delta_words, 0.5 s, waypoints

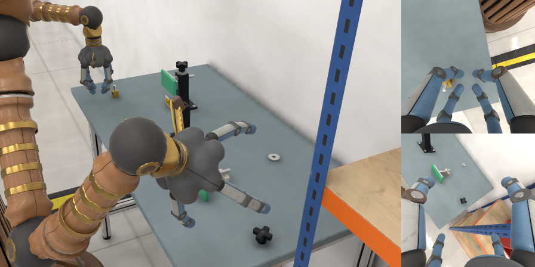R 46 521 706, 45 64 63, 72 15 -67, 195, tips 0 -110 179, 109 0 179, 0 109 179, -109 0 179. L -390 767 1614, -1 100 0, -60 0 -80, 36, tips 0 28 179, 27 0 178, 0 -28 179, -27 0 179. Base. Camera 826, 1 52 86, 100 -2 0

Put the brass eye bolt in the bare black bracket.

R right 0 tipaway 0 L right 39 up 51 away 25 tipaway 0 open 1i500500500m500499500r500500501 B500500500
